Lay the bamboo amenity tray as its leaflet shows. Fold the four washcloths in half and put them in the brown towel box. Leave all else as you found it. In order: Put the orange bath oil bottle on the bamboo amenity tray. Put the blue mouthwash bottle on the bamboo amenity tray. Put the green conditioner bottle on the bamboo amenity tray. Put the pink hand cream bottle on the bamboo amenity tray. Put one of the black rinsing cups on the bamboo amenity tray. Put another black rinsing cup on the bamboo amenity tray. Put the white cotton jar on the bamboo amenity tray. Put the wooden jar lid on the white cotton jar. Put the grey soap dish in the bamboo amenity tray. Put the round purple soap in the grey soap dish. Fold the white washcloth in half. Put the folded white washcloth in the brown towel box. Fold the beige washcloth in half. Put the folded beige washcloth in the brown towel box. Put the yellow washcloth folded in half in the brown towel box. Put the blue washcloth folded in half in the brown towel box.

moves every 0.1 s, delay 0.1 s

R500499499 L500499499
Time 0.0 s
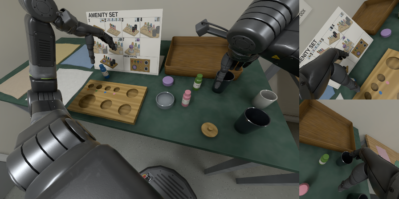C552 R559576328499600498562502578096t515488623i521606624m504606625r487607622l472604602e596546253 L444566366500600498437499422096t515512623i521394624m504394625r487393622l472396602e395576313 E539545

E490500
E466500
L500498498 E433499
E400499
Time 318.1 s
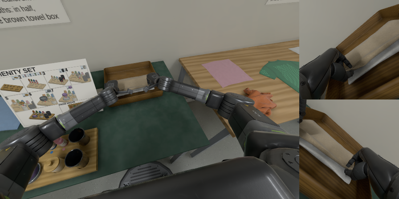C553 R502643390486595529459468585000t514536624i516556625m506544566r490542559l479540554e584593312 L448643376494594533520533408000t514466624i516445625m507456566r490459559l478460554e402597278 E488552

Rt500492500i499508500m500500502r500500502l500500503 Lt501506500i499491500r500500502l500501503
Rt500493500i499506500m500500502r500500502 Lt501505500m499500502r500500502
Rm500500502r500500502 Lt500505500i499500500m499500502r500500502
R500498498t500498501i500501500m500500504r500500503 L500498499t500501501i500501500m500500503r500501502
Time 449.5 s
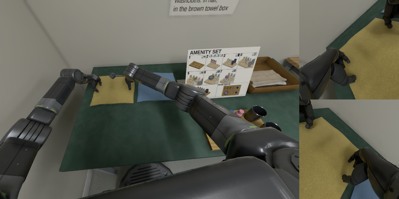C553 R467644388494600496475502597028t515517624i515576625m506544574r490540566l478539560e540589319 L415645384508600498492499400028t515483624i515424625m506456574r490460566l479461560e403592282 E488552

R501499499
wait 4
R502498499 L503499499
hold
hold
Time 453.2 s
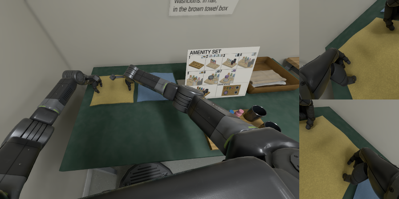C553 R466647388494600496475502597018t514521624i515566625m506543571r490540564l479539557e538590319 L416647385508600499493500400027t514484624i515428626m506456574r490460566l479461560e404593283 E488552

Rt502512498i501494499m500500497 Lm500500497l501500497
Ri501495499m500500497r500500497 Lm500500497r500500497
Rt501510498i500496499m500500497r500500497l500500498 Lm500500497r500500497l501499497
R501504501t501509498i500496499m500500497l500500498 Lt502489499i500502500m500500497
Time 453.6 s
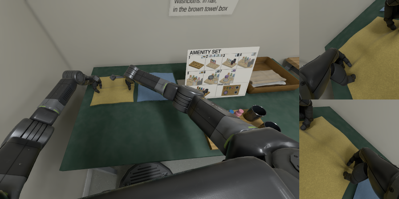C553 R467647388494600496475502597010t515527623i516561624m507543567r490540560l479540555e538590319 L416647385508600498492499400016t514480624i517441623m507456570r490460563l479461556e404593284 E488552

Rm500500497r500501497l500500498 L501504501t501488498i500502500m500500497r500500497l500500498
R502504501t501508499i500497500l500501498 Li500503500m500500497r500500497l500500498
R502505501t501508499i500497500m500501498 Lt501487498m500500497l500500498
Rt501508499r499501499 Li500503499m500500497r500499498l500499498
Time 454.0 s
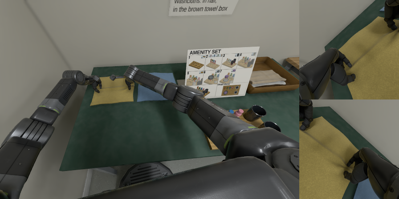C553 R466647388493600496475502597007t515529623i516558623m507543564r490541557l479540552e538590319 L416647385508600498493498400014t514479624i516443623m507456566r490460559l479460554e405593284 E488552

Rt501509498i501496499l500501499 Lt501487498i500503499m500500497r500499498l500499498
Rt501510498m500501499r500501499 Li500503499m500499498
R502505501r500501499 Lt502488498r499499499l500499499
Rr500502499 Li500502500m500499499
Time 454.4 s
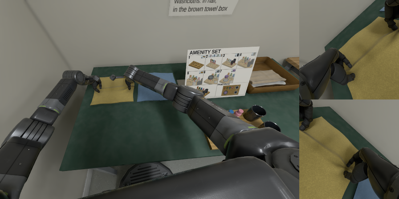C553 R466647388493600496475502597006t515530623i517556623m507545562r490542556l478542551e538590319 L416647385508600498493499400011t514476624i517445623m507455563r490459557l478459551e405593284 E488552

Ri500497500 Lr499498499
Rt501510498 Lt502489498i500502500
Lt501489498i500503499
Rt501513497i500495498 Lt502487498i501505499
R502504501t501516496i501492497 Lt502484497i501507498
L500503501t502484496i501507498
R503503502 Lt502486496i501506498
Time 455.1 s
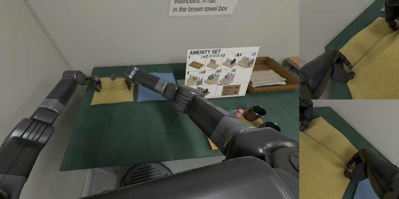C553 R466647388493600496475502597002t515532624i517554623m507545562r490543556l478542551e538590319 L416647385508600498492499400003t515470624i517449622m507455562r490457556l478458551e405593284 E488552

Rt501514496i501492497
L500502500500500500500t501488497
Li501505498
Lt501487496i501506498
hold
Li501507498
Lt501486496
hold
Li501507497
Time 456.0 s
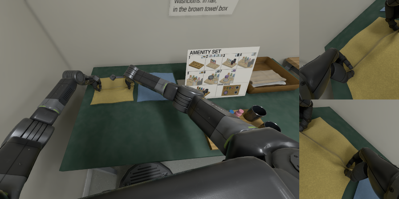C553 R466647388493600496475502597000t515534623i517554623m507545562r490543556l478542551e539590319 L416647385508600498493499400000t515468624i518452623m507455562r490457556l478458551e405593284 E488552

Lt501485496
R503502501 Li501508497
L500501500
R503501501t501513496i501491497 L500499500t502484495
R503499501 L500498500
R503498501 L500496499
R502496500t501513496i502491497 L500494499i502509497
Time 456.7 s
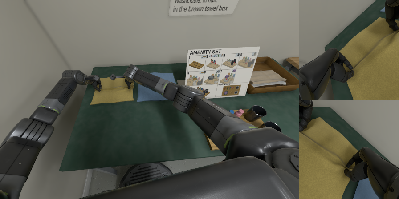C553 R467646388493600496475502597000t515535623i517554623m507545562r490543556l478542551e539590319 L416647385508600498492498400000t515467624i517452623m507455562r490457556l478458551e405593283 E488552

R502493500t501513496 L500493499
R502491499t501513496 L501491499t502484495
R502489499t501513496i501489496 L501490499i501510495
R502489498 L501489499t502484495
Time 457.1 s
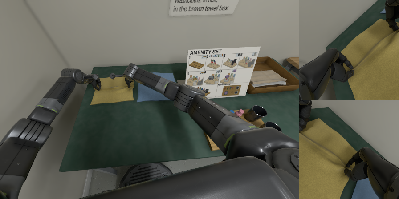C553 R467644388494600496475502597000t516536624i517554624m507545562r490543556l478542551e540590319 L416644384508600498492499400000t515466624i519451624m507455562r490457556l478458551e404592282 E488552

R501488499 L501490499
R501488499t501514495 L501489499
R501488500 L501490499
R501490500 L501490499i501512495
